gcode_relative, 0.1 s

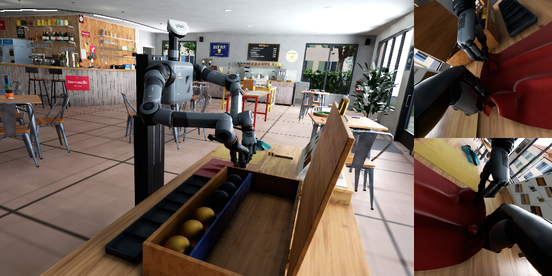R 587 -332 58, 12 0 -99, 43 90 5, 0, tips 18 48 120, 24 55 124, 6 56 124, -14 43 57. L 591 -177 59, 11 0 -99, -40 92 -5, 0, tips 17 -45 121, 24 -57 125, 6 -48 120, -14 -43 57. Base. Camera 848 -1445 495, -34 90 -26, 93 37 6

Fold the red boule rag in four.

T1 G91 G1 X-4.0 Y0.3 Z3.6 A-0.1 B-0.6 C0.1 S0.2
T2 G91 G1 X-3.8 Y-0.4 Z3.3 A-0.1 B-0.6 C0.0 S0.0
